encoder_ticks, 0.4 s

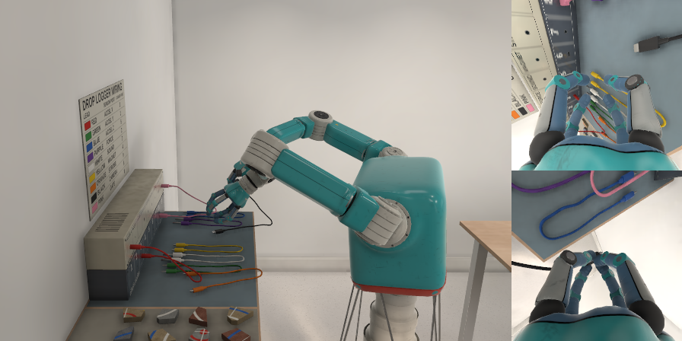R joints 108 48 -85 95 -103 73 -61, 594 -119 85, 52 1 -86, 60 -71 36, 5, tips 0 -11 123, 3 0 118, 0 7 120, -20 0 125. L joints 123 39 -105 105 -111 82 -16, 561 127 89, 68 32 -66, -12 -84 -53, 32, tips 0 23 123, 23 0 123, 0 -23 123, -23 0 123. Torso joints 278. Base. Camera -1 1380 650, 31 -91 -29, -94 -33 2
3277,2591,1079,3126,882,2879,1358,5,0,-11,123,3,0,118,0,7,120,-20,0,125,3450,2491,855,3244,786,2986,1870,32,0,23,123,23,0,123,0,-23,123,-23,0,123,278,0,0,2048

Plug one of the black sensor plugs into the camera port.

3278,2591,1079,3116,893,2890,1352,0,0,3,115,-7,0,111,0,-6,112,7,0,110,3450,2360,885,3185,877,3101,2005,32,0,23,123,23,0,123,0,-23,123,-23,0,123,278,0,0,2048
